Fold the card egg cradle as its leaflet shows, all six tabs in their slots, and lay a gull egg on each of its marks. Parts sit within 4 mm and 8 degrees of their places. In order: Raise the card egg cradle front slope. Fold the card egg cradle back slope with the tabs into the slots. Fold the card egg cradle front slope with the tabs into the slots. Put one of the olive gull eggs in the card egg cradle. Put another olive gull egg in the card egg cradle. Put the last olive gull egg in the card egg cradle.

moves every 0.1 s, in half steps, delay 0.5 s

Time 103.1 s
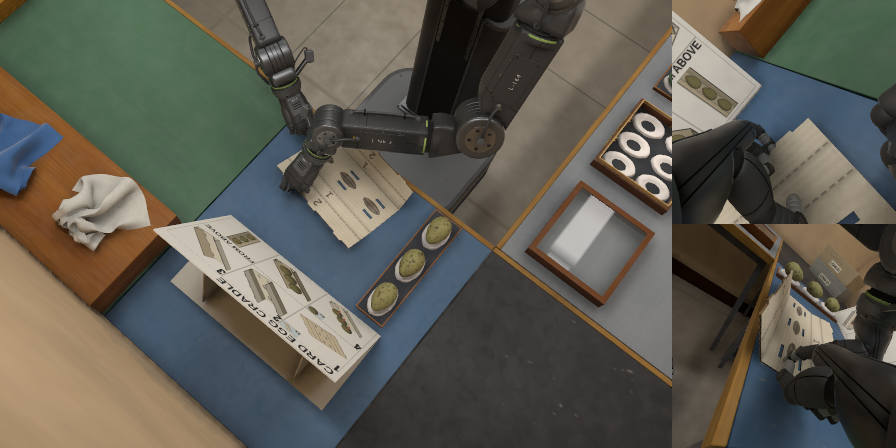C572 R486858424502600498549498413000t528566579i525594601m505534554r492532549l482531546e448776502 L485858393513599510576483563030t513490591i513431592m505463562r492466555l482467550e573804398

Ri498490503 L514480509496500506500i501503499e515496485
L514480511496500506500e515494481
Ri498490504 L516480511496500506500e517494481
L517482513496500506500i500505499e517496485
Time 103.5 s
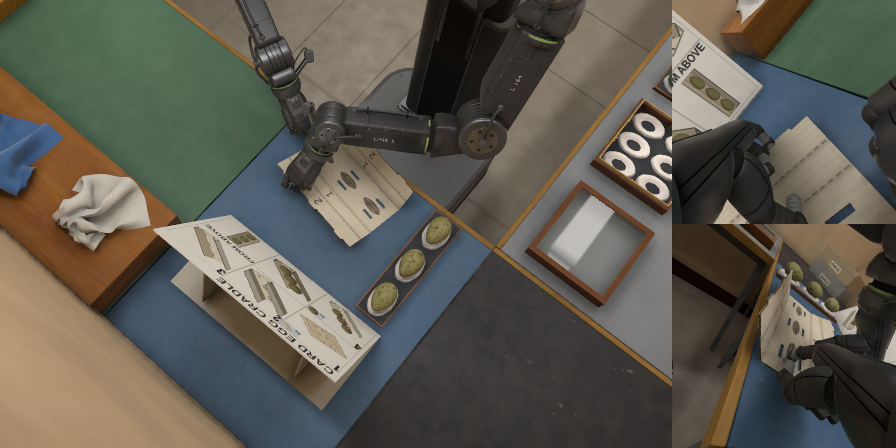C572 R486858424502600498549498413000t528566579i525594601m505534554r492532549l482531546e448776502 L486856394513599510576483563031t513490591i513430591m505463562r492466555l482467550e574804398

Ri497489504 L517484513496500506500
Ri497490503 L514488511i500506499
Li501507499
Li501508499
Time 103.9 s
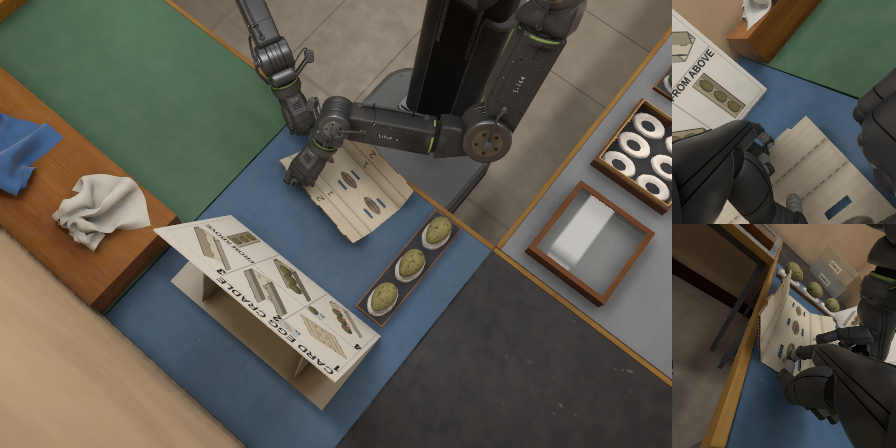C572 R486858424502600498549497413000t528566579i525594601m505534554r492532549l482531546e448776502 L487853395511599509576486563031t513490591i513429591m505464562r492466555l482467550e576804396

Ri496490503 Lm500499501
Li501509499
hold
Ri496489503 Li501510498
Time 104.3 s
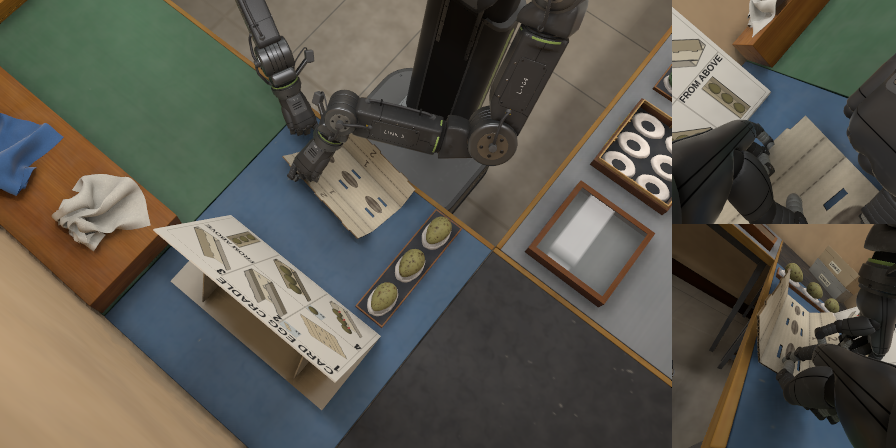C572 R486858424502600498549497413000t528566579i525593602m505534554r492532549l482531546e448776502 L489851396508599506577490563031t513490591i512428591m505464562r492466555l482467550e578804394

L504496504498502502500
L506496506496504504500
Ri495489503 L510492510496506506500i502510498
L513490515496508508500m500499501
L519490517496508508500
L521490519496508508500i501510497
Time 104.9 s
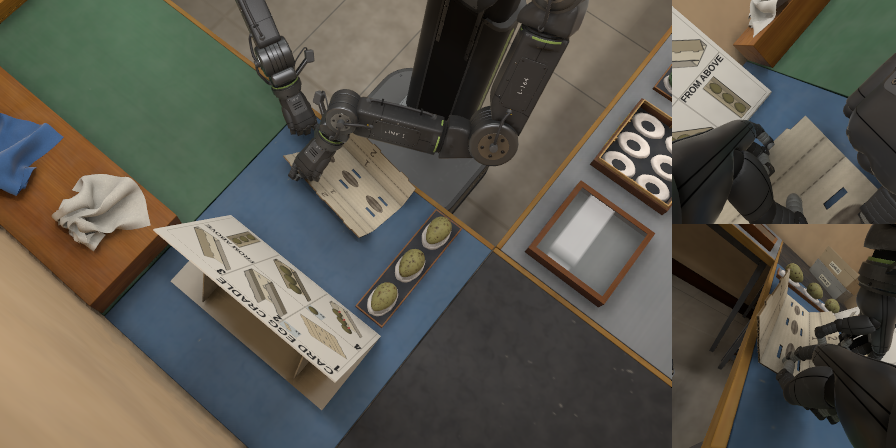C572 R486858424502600498550497413000t528566579i525593602m505534554r492532549l482531546e448776502 L489851396508599506577490563031t513490591i512429592m505464562r492466555l482467550e579804394

L521492519496508506500
L521494519496508506500
L523498519496508506500
L523500521496508506500m500500502
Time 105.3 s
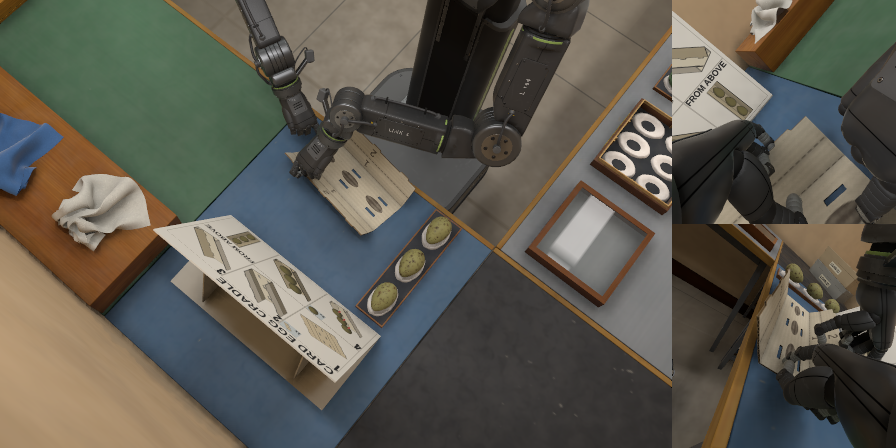C572 R486858424502600498550497413000t528566579i525592602m505534554r492532549l482531546e448776502 L491849398505600504579494561030t513490591i513431592m505463562r492466555l482467550e581804393

L523502521496508506500
L523504521496506506500
hold
Lm500499501
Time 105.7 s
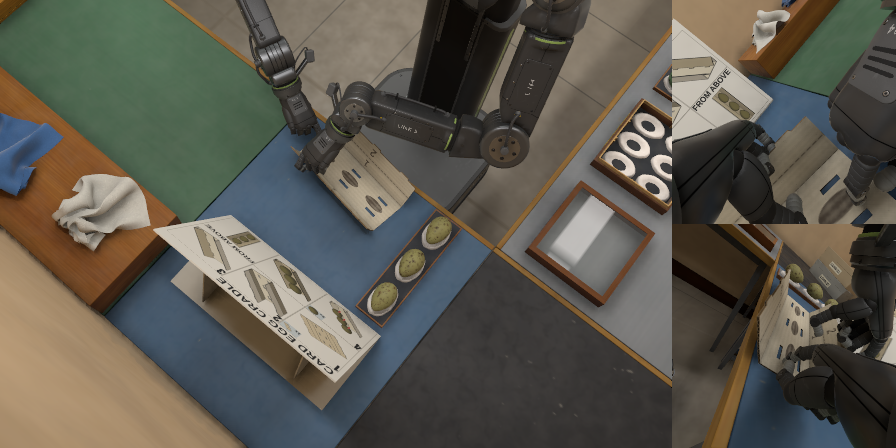C572 R486858424502600498550497413000t528566579i524592602m505534554r492532549l482531546e448776502 L493848400501600501581499558030t513490591i513432591m505463562r492466555l482467550e585805393

R496510502 L506504506500502500500i501506499
hold
Ri496490503
Li501504500
